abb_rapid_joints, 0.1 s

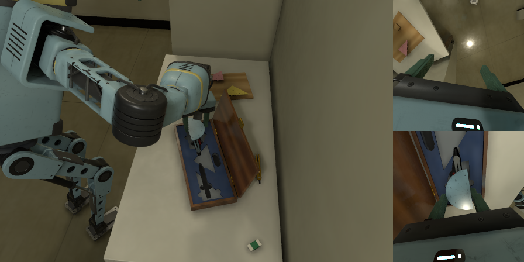R joints 78 98 -74 123 82 -69 -33, 320 -481 61, 0 0 -100, -87 50 0, 55. L joints 122 9 -72 88 95 -109 81, 467 -5 305, 0 0 -100, 0 100 0, 110. Torso joints 414. Base. Camera -165 -944 803, 48 45 -76, 69 -72 0
T_ROB_R: MoveAbsJ [78.0,97.9,-74.5,122.9,81.9,-68.8,-33.0], vmax, fine, tool0;
T_ROB_R: g_MoveTo 54.9;
T_ROB_L: MoveAbsJ [121.6,9.0,-71.9,87.9,95.4,-109.1,80.8], vmax, fine, tool0;
T_ROB_L: g_MoveTo 110.0;
Set_torso [414.3];
Set_base [0.0,0.0,0.0];

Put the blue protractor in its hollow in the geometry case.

T_ROB_R: MoveAbsJ [76.8,99.1,-76.0,122.6,81.2,-66.1,-30.5], vmax, fine, tool0;
T_ROB_R: g_MoveTo 50.0;
T_ROB_L: MoveAbsJ [121.6,9.0,-71.9,87.9,95.3,-109.1,80.8], vmax, fine, tool0;
